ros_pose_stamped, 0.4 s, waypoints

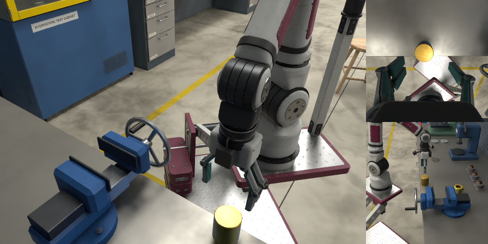R 550 -216 1009, -1 0 -100, -71 -70 1, 95. Camera 959 -384 1491, -80 14 -59, 17 98 0
pose: {position: {x: 0.5504, y: -0.2164, z: 1.0095}, orientation: {x: 0.923, y: -0.385, z: -0.004, w: 0.004}}
gripper: {position: 0.0950}

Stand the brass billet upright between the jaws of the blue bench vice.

pose: {position: {x: 0.5606, y: -0.2126, z: 0.9689}, orientation: {x: 0.923, y: -0.384, z: 0.000, w: 0.002}}
